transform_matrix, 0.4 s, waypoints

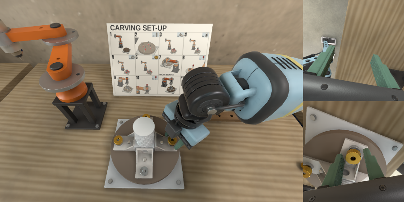R 380 -67 86, 0 14 -99, -84 -54 -8, 37. L 262 480 207, 1 1 -100, 100 -2 1, 68. Base. Head 0 50. Camera 209 0 470, 64 0 -77, 0 -100 0
right matrix: 0.546 -0.837 -0.002 0.380 -0.829 -0.541 0.143 -0.067 -0.121 -0.076 -0.990 0.086; gripper: 0.037
left matrix: 0.016 1.000 0.006 0.262 1.000 -0.016 0.006 0.480 0.006 0.006 -1.000 0.207; gripper: 0.068
base: 0.000 0.000 0.000
head: -0.001 0.873

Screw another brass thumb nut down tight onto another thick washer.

right matrix: 0.988 -0.155 0.002 0.379 -0.153 -0.979 0.137 -0.067 -0.019 -0.135 -0.991 0.085
left matrix: 0.016 1.000 0.006 0.262 1.000 -0.016 0.006 0.480 0.007 0.006 -1.000 0.207
head: 0.001 0.873
